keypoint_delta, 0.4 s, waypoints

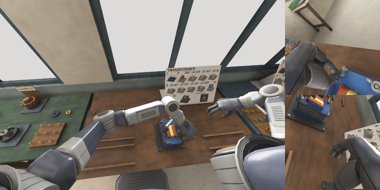R 452 517 284, 0 100 0, -97 0 26, 60, tips 15 9 124, 24 84 125, 6 85 125, -10 41 66, -22 39 59. L 223 555 161, 8 100 -5, -80 9 59, 0, tips 16 -38 125, 17 -51 125, 6 -45 63, -10 -43 56, -22 -42 51. Base. Camera 1454, 0 76 65, 100 0 0

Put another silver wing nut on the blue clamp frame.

R500500500496500501505500499t500500500i500500500m500500500r500500499l500500499 L506500499498499503494499487t502480492i504517492m500500500r500500500l500500500
